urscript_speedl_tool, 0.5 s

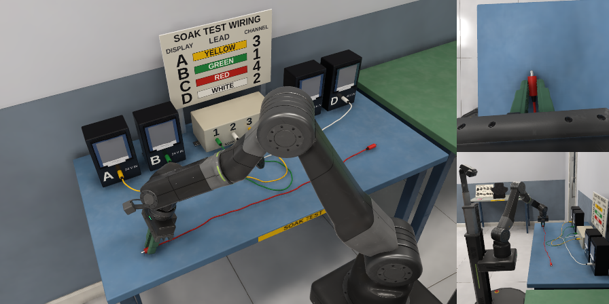R -259 865 633, -35 92 -19, -48 0 88, 12. Base. Camera 881, -3 65 76, 100 5 0

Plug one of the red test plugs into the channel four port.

speedl(in_tool([0.031, 0.000, -0.072, 0.00, 0.00, 0.00]), a=5)
rq_move(254)
set_base([0.000, 0.000, 0.000])
